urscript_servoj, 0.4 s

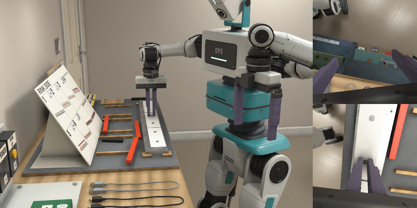R joints 72 59 -73 131 -96 97 2, 337 -223 51, 0 0 -100, 93 -37 0, 12. L joints 123 89 -99 123 -76 110 -144, 310 400 180, 0 0 -100, 0 100 0, 128. Torso joints 399. Base. Camera 972 1128 531, -42 -86 -28, -90 44 -1
servoj([1.2634, 1.0280, -1.2824, 2.2935, -1.6758, 1.6959, 0.0398]) # right
rq_move(232) # right
servoj([2.1406, 1.5570, -1.7224, 2.1502, -1.3251, 1.9126, -2.5055]) # left
rq_move(0) # left
set_torso([0.399])
set_base([0.000, 0.000, 0.0000])

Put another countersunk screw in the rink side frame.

servoj([1.2690, 1.0481, -1.2726, 2.2924, -1.6624, 1.6988, 0.0194]) # right
rq_move(209) # right
servoj([2.1410, 1.5569, -1.7220, 2.1511, -1.3247, 1.9130, -2.5047]) # left
set_base([0.000, 0.000, 0.0004])
